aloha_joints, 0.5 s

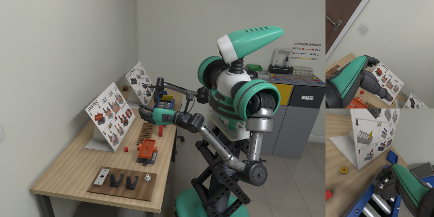R joints -15 32 28 119 0 -110 80, 280 -543 922, -1 1 -100, -17 -99 -1, 17, tips 15 31 124, 23 64 125, 6 62 124, -10 43 56, -22 42 51. L joints 16 31 -3 129 69 -50 68, 460 77 1226, 9 -99 -10, -100 -9 -2, 96, tips 15 12 123, 21 -106 124, 4 -106 125, -13 -107 122, -28 -104 102. Torso joints 333. Base. Camera 683 946 1686, -26 -85 -47, -96 28 3
[0.278, 0.538, -0.049, 2.258, 1.196, -0.878, 1.191, 1.00, 0.015, 0.012, 0.123, 0.021, -0.106, 0.124, 0.004, -0.106, 0.125, -0.013, -0.107, 0.122, -0.028, -0.104, 0.102, -0.265, 0.562, 0.495, 2.075, 0.006, -1.915, 1.391, 0.18, 0.015, 0.031, 0.124, 0.023, 0.064, 0.125, 0.006, 0.062, 0.124, -0.010, 0.043, 0.056, -0.022, 0.042, 0.051, 0.333, 0.000, 0.000, 0.000]

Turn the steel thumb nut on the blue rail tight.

[0.278, 0.538, -0.049, 2.258, 1.196, -0.878, 1.191, 1.00, 0.015, 0.012, 0.123, 0.021, -0.106, 0.124, 0.004, -0.106, 0.125, -0.013, -0.107, 0.122, -0.028, -0.104, 0.102, -0.402, 0.565, 0.577, 2.145, 0.115, -1.715, 1.195, 0.20, 0.015, 0.029, 0.124, 0.024, 0.066, 0.125, 0.006, 0.063, 0.124, -0.010, 0.043, 0.056, -0.021, 0.041, 0.051, 0.333, 0.000, 0.000, 0.000]
